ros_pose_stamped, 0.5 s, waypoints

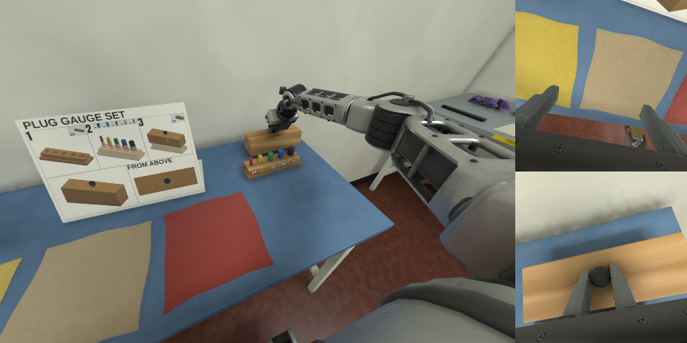R 707 -316 970, 57 2 -82, 3 -100 -1, 25. L 396 404 1088, 0 0 -100, 0 -100 0, 110. Base. Head -20 43. Camera 118 -29 1332, 69 -25 -68, -34 -94 0
right_pose: {position: {x: 0.7071, y: -0.3161, z: 0.9697}, orientation: {x: -0.954, y: -0.016, z: -0.301, w: 0.008}}
right_gripper: {position: 0.0251}
left_pose: {position: {x: 0.3963, y: 0.4041, z: 1.0884}, orientation: {x: -1.000, y: -0.001, z: 0.000, w: 0.000}}
left_gripper: {position: 0.1100}
base: {forward: 0.0000, left: 0.0000, turn_left: 0.000}
head: {pan: -0.349, tilt: 0.749}

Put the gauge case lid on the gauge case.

right_pose: {position: {x: 0.7043, y: -0.3144, z: 1.0288}, orientation: {x: -0.953, y: -0.016, z: -0.302, w: 0.008}}
right_gripper: {position: 0.0003}
left_pose: {position: {x: 0.3962, y: 0.4042, z: 1.0884}, orientation: {x: -1.000, y: -0.001, z: 0.000, w: 0.000}}
head: {pan: -0.346, tilt: 0.747}
